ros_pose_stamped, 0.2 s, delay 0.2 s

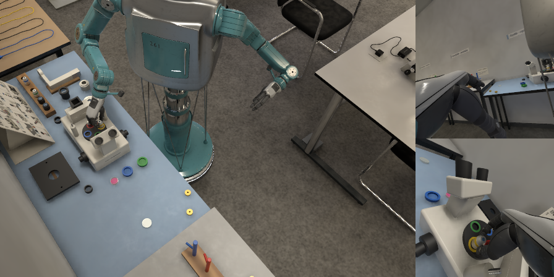R 353 -245 122, 0 2 -100, 95 -30 -1, 8, tips 10 30 125, 21 61 126, 7 45 70. L 45 399 150, 46 -58 -67, -83 -1 -55, 96, tips 15 12 123, 21 -106 124, 4 -106 125. Base. Camera 1150 403 1471, -54 -10 -84, -27 96 6
right_pose: {position: {x: 0.3527, y: -0.2447, z: 0.1220}, orientation: {x: -0.806, y: -0.592, z: -0.007, w: 0.008}}
right_gripper: {position: 0.0082}
right_thumb: {thumb_x: 0.0095, thumb_y: 0.0298, thumb_z: 0.1245}
right_index: {index_x: 0.0207, index_y: 0.0612, index_z: 0.1257}
right_middle: {middle_x: 0.0066, middle_y: 0.0448, middle_z: 0.0699}
left_pose: {position: {x: 0.0453, y: 0.3994, z: 0.1502}, orientation: {x: 0.586, y: -0.703, z: 0.403, w: 0.011}}
left_gripper: {position: 0.0960}
left_thumb: {thumb_x: 0.0152, thumb_y: 0.0120, thumb_z: 0.1231}
left_index: {index_x: 0.0212, index_y: -0.1057, index_z: 0.1242}
left_middle: {middle_x: 0.0041, middle_y: -0.1062, middle_z: 0.1253}
base: {forward: 0.0000, left: 0.0000, turn_left: 0.000}

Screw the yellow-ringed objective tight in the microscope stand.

right_pose: {position: {x: 0.3528, y: -0.2445, z: 0.1221}, orientation: {x: -0.806, y: -0.592, z: -0.007, w: 0.009}}
right_gripper: {position: 0.0098}
right_thumb: {thumb_x: 0.0165, thumb_y: 0.0266, thumb_z: 0.1249}
right_index: {index_x: 0.0152, index_y: 0.0641, index_z: 0.1258}
right_middle: {middle_x: 0.0066, middle_y: 0.0447, middle_z: 0.0695}
left_pose: {position: {x: 0.0452, y: 0.3994, z: 0.1501}, orientation: {x: 0.586, y: -0.703, z: 0.403, w: 0.011}}
base: {forward: -0.0003, left: 0.0000, turn_left: 0.000}
